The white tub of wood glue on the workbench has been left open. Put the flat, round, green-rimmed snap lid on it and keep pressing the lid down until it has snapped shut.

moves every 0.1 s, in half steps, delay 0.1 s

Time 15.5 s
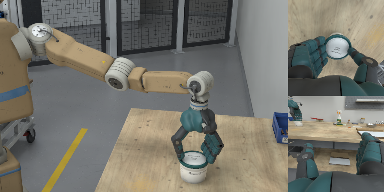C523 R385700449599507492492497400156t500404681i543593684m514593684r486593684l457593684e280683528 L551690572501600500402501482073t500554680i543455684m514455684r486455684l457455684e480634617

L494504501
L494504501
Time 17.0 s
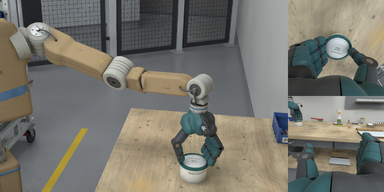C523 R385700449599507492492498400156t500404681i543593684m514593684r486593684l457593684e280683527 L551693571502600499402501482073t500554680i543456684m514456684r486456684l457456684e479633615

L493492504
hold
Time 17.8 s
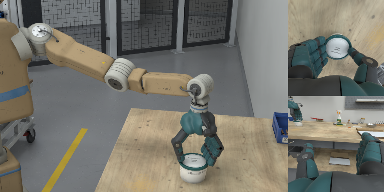C523 R385700449599507492492497400156t500404681i543593684m514593684r486593684l457593684e280683528 L551692572501600500402501483073t500554680i543456684m514456684r486456684l457456684e479635616

hold
hold
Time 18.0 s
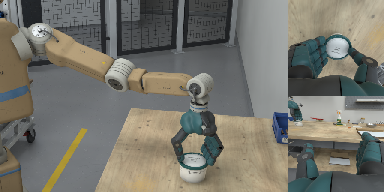C523 R385700449599507492492497400156t500404681i543593684m514593684r486593684l457593684e280683528 L551692572501600500402501482073t500554680i543456684m514456684r486456684l457456684e479635617

L494492501
L492490502t500494500i500498500m500498500r500498500l500498500
L493484504t500508501i500485501m500485501r500485501l500485501
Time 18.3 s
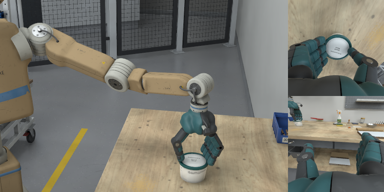C523 R385700449599507492492497400156t500404681i543593684m514593684r486593684l457593684e280683528 L551692572501600500402501482073t500554680i543456684m514456684r486456684l457456684e479635617

L493478504t500518500i500476500m500481500r500481500l500476500
L493468504499500498500t500520500i500478500m500478500r500478500l500478500
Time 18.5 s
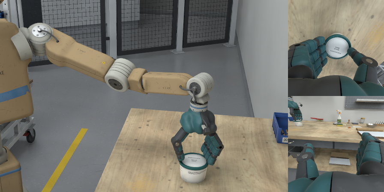C523 R385700449599507492492497400156t500404681i543593684m514593684r486593684l457593684e280683528 L551691572501600500402501482076t500554681i543452684m514452684r486452684l457452684e479635617

L495458503496500493500i500486499m500486499r500486499l500486499
L495452503492500486500
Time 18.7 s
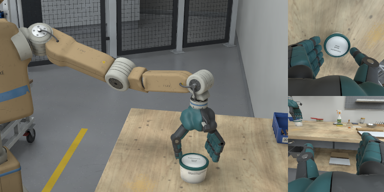C523 R385700449599507492492497400156t500404681i543593684m514593684r486593684l457593684e280683528 L551688572502600500402502483103t500565681i543436684m514436684r486436684l457436684e480635618

L495450503489500478500
L494450506486500473500
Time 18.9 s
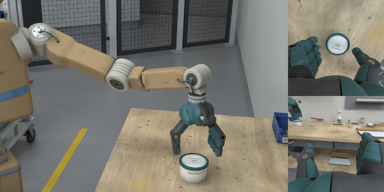C523 R385700449599507492492497400156t500404681i543593684m514593684r486593684l457593684e280683528 L550682572509600496402508483116t500572681i543430684m514430684r486430684l457430684e480640626

L494448506483500473500
L496450505483500473500
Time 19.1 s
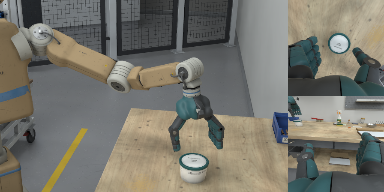C523 R385700449599507492492497400156t500404681i543593684m514593684r486593684l457593684e280683528 L550677572520598491403518482117t500573681i543430684m514430684r486430684l457430684e480644634

L495452503483500473500
L497460502485500476500
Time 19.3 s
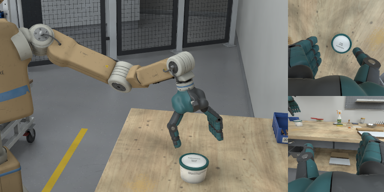C523 R385700449599507492492497400156t500404681i543593684m514593684r486593684l457593684e280683528 L550671572531594485406528481117t500573681i543430684m514430684r486430684l457430684e480646641

L497466502488500479500
L497474502491500485500
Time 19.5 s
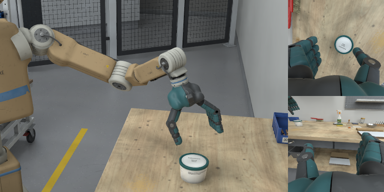C523 R385700449599507492492497400156t500404681i543593684m514593684r486593684l457593684e280683527 L550668572539590481409535479117t500573681i543430684m514430684r486430684l457430684e480647646

L497480502493500488500
hold
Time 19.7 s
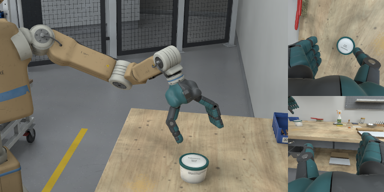C523 R385700449599507492492497400156t500404681i543593684m514593684r486593684l457593684e280683527 L550666572543588479410539478117t500573681i543430684m514430684r486430684l457430684e480647648

L497494502499500498500
hold
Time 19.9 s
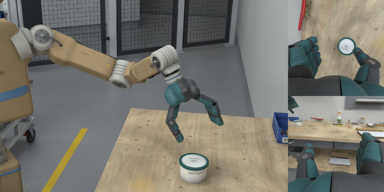C523 R385700449599507492492497400156t500404681i543593684m514593684r486593684l457593684e280683527 L550665572546586477412541478117t500573681i543430684m514430684r486430684l457430684e480647650

L497496502
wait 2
L498496501
L499498498
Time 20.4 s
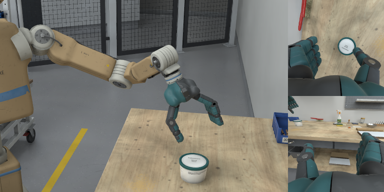C523 R385700449599507492492497400156t500404681i543593684m514593684r486593684l457593684e280683528 L550665572545586477411541478117t500573681i543430684m514430684r486430684l457430684e480647650

L499498498
hold
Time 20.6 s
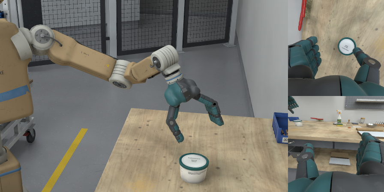C523 R385700449599507492492497400156t500404681i543593684m514593684r486593684l457593684e280683528 L550665572545586477411541478117t500573681i543430684m514430684r486430684l457430684e480647649

hold
hold
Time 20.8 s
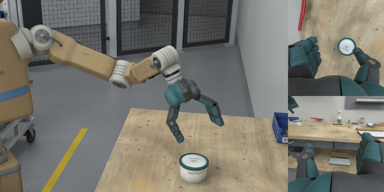C523 R385700449599507492492497400156t500404681i543593684m514593684r486593684l457593684e280683528 L550665572545586477411541478117t500573681i543430684m514430684r486430684l457430684e480647649

hold
hold
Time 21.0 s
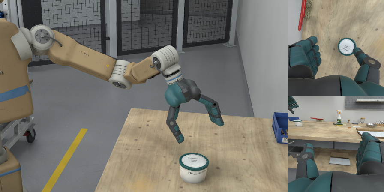C523 R385700449599507492492497400156t500404681i543593684m514593684r486593684l457593684e280683528 L550665572545586477411541478117t500573681i543430684m514430684r486430684l457430684e480647649

hold
hold
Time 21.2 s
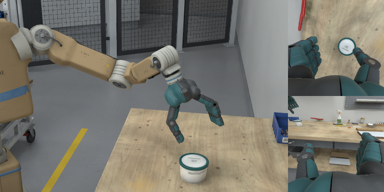C523 R385700449599507492492497400156t500404681i543593684m514593684r486593684l457593684e280683528 L550665572545586477411541478117t500573681i543430684m514430684r486430684l457430684e480647649

hold
hold
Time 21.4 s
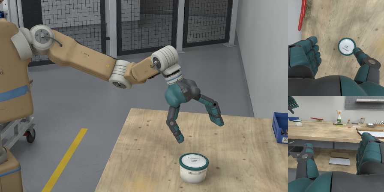C523 R385700449599507492492497400156t500404681i543593684m514593684r486593684l457593684e280683528 L550665572545586477411541478117t500573681i543430684m514430684r486430684l457430684e480647649

done
